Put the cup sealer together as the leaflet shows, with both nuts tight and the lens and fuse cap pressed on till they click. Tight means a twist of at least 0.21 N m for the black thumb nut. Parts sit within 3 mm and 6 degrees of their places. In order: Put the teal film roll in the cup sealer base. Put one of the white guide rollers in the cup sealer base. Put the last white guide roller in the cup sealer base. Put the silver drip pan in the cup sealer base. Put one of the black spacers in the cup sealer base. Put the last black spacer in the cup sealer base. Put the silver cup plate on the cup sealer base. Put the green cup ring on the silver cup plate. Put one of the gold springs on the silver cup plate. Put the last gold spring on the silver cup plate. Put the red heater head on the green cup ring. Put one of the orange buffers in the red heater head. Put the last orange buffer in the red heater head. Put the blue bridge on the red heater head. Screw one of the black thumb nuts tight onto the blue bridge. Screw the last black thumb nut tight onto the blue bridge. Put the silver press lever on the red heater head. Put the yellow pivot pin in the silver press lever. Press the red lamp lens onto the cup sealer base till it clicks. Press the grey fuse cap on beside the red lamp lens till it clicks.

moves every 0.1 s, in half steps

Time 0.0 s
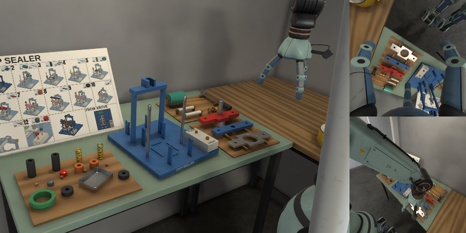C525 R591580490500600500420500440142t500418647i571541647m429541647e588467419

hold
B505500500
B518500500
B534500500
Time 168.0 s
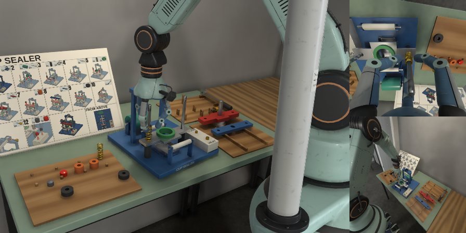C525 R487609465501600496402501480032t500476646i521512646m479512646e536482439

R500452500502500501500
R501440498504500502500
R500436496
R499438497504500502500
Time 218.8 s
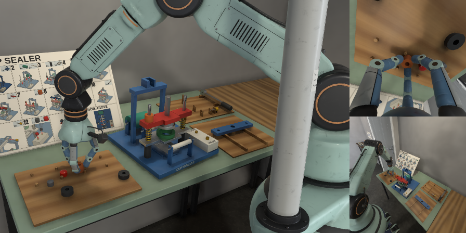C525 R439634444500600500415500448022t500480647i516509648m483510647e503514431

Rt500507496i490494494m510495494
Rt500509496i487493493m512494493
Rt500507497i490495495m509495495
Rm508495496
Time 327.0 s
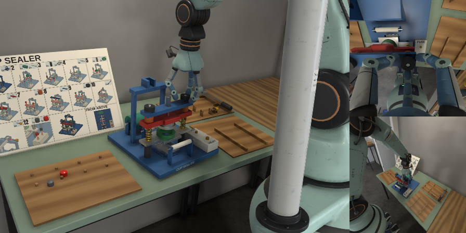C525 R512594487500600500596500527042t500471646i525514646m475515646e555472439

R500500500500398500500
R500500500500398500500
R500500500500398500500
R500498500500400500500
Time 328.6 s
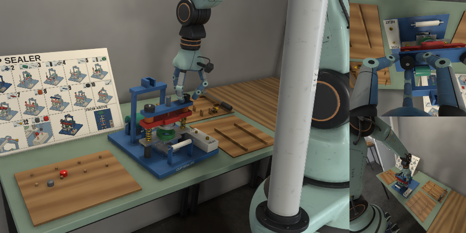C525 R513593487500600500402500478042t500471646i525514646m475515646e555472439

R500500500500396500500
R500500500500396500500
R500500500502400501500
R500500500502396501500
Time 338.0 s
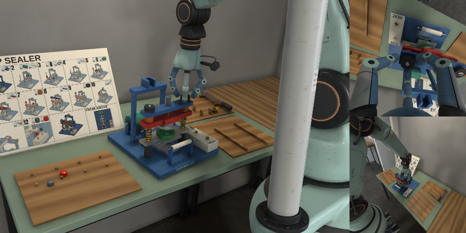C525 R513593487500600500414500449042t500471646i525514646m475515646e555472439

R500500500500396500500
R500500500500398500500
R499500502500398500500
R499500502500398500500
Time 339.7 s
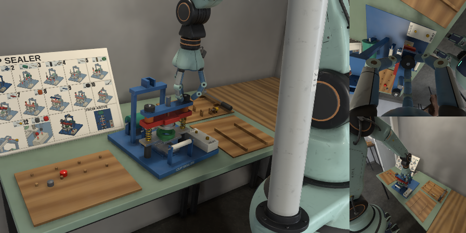C525 R512593488500600500548500412034t500475646i522513646m479512646e555472439

Ri496498500m504498500
Rt500505500m504498500
Rt500499500i496498500m504497500
Rt500503498i496498498m504498498
Rt500508496i490494495m510494495
Rt500514494i485491492m516491491
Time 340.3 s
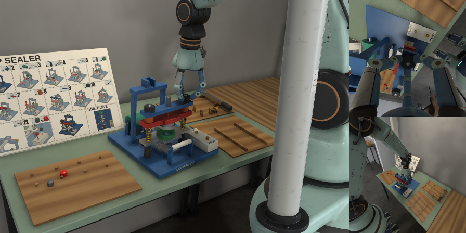C525 R512593488500600500548500412027t500479646i519511646m482510647e555472439

R500500500500504500500i485491492
R501500498500520500500
R501500498500542500500
R501500498500568500500
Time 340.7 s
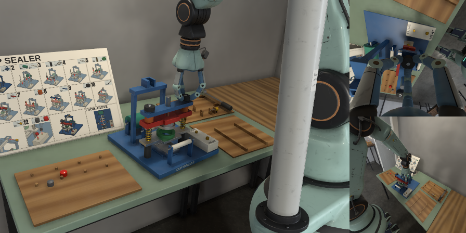C525 R512593488500600500533500406025t500480646i519510646m483510646e555472439

R500500500500586500500
R501500498500594500500
R501500498500596500500
R501500498498596499500
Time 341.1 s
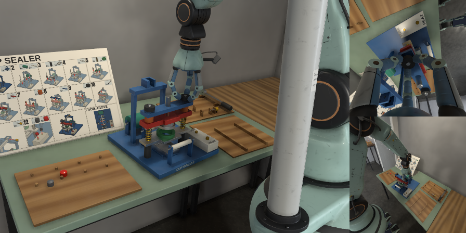C525 R512593488500600501466501406025t500479646i519510646m483510646e555472439

R501500498497596501500
R501500498499596502500
R499500497500598500500
R499500497500596500500
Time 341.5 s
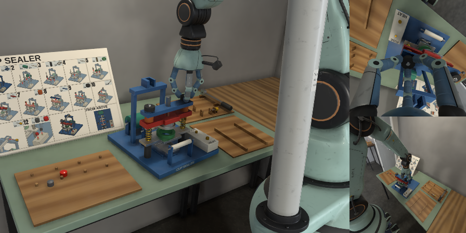C525 R513593488500600500412500452025t500479646i518510646m483510646e555472439

R499500497500598500500
R499500497500596500500
R496500498500598500500
R496500498499596502500
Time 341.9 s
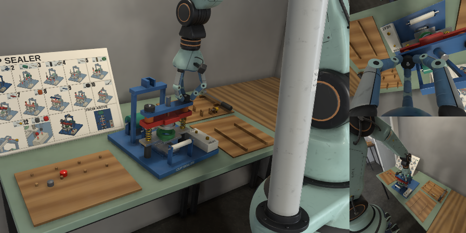C525 R513593488500600501403500523025t500479646i518510646m482509646e555472439

R498500499499598502500
R498500499500596500500
R498500499500598500500
R498500499499596502500
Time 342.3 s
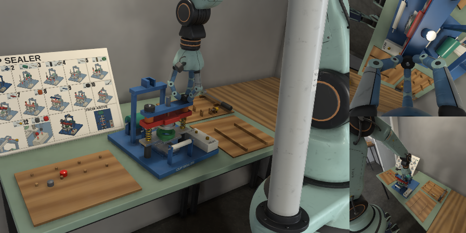C525 R513593487500600500443500582025t500479646i518510646m482509646e555472439

R498500499499596502500
R498500499500596500500
R498500499500598500500
R497498501500598500500
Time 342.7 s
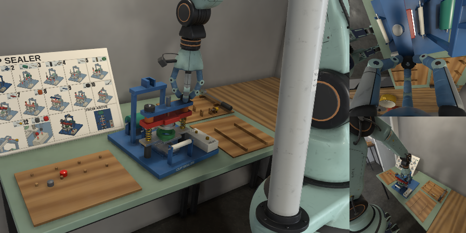C525 R513593487500600500512500599025t500480646i518510646m482510646e555472439

R499498502500596500500
R500500500500598500500
R500500500500596500500
R500500500500598500500
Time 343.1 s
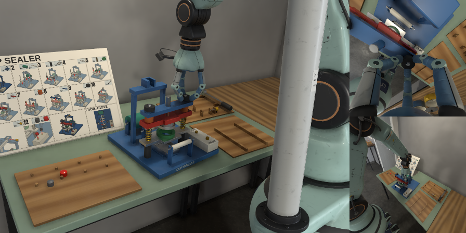C525 R513593487500600500575500566025t500480646i518510646m483510646e555472439

R500500500500596500500
R500500500500596500500
R500500500500598500500
R500500500500598500500
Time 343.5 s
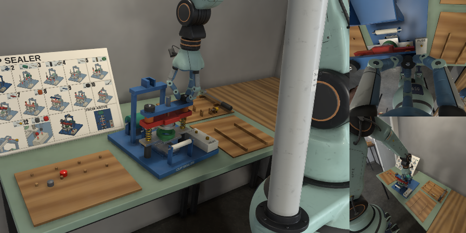C525 R512594487499600500600501500025t500480646i518510646m483510646e555472439

R500500500500594500500
R500500500501576498500
R500500500501556498500
R500500500500530500500
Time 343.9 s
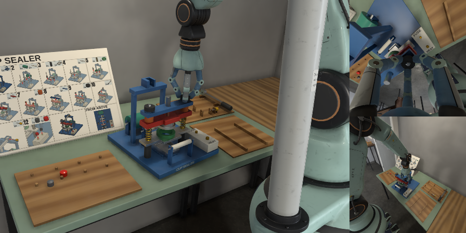C525 R512594487500600500583500445025t500480646i518510646m483510646e555472439

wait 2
Rt500509496i488494494m511494494
Rt500503499i496498499m504498499
Rt500499500i501500500m499501500
Rt500497500i503501500m497502500
Rt500495500i504502500m496502500
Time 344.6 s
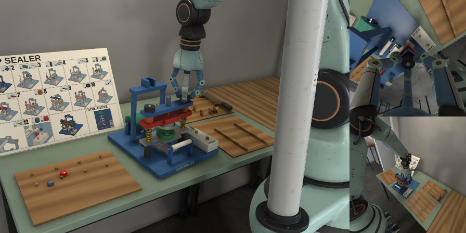C525 R512593487500600500581500442029t500478646i520511646m481511646e555472439

Rt500493500i506504500m493504500
Ri504503500m495503500
Rt500497500
R500500500500498500500
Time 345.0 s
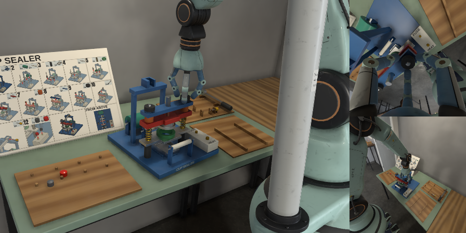C525 R512594487500600500581500442041t500471646i525514646m475514646e555472439

R500500500500480500500
R500500500500456500500
R500500500500428500500
R500500500500408500500
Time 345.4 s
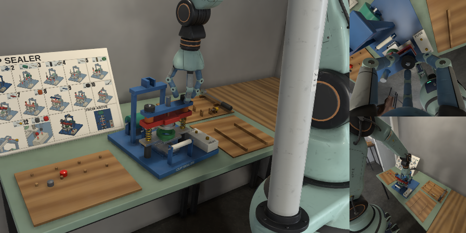C525 R512594487500600500596500471042t500471646i525514646m475514646e555472439

R500500500500402500500
R500500500500400500500
R500500500500398500500
R502500501500398500500
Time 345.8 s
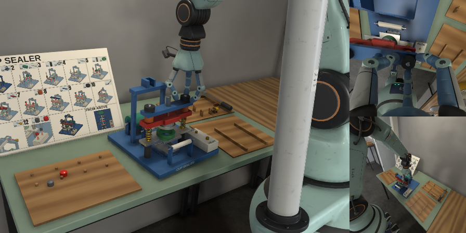C525 R512594487500600500590500544042t500471646i525514646m475514646e555472439

R502500501500398500500
R500500500500400500500
R500500500500400500500
R500500500500398500500
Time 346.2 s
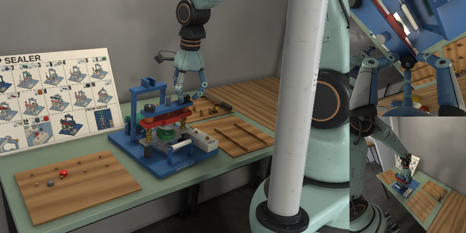C525 R513594487500600500534500594042t500471646i525514646m475514646e555472439

R500500500500398500500
R500500500500398500500
R500500500500400500500
R499500502500398500500
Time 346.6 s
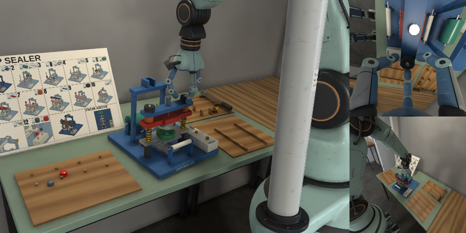C525 R513594487500600500459500591042t500471646i525514646m475514646e555472439

R500500500500398500500
R500500500500398500500
R498500499500398500500
R498500499500396500500
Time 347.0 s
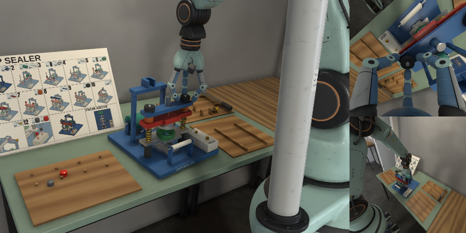C525 R513594487500600500407500537042t500471646i525514646m475514646e555472439

R500500500500398500500
R500500500500398500500
R500500500500400500500
R499500502502398501500
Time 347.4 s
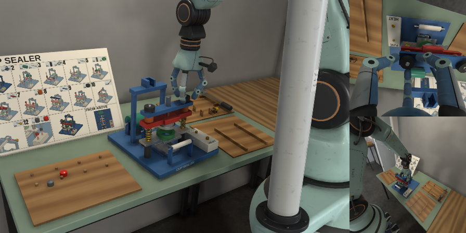C525 R512594487500600500408500462042t500471646i525514646m475514646e555472439

R499500502502398501500
R500500500501398498500
R501500498501398498500
R500500500500398500500
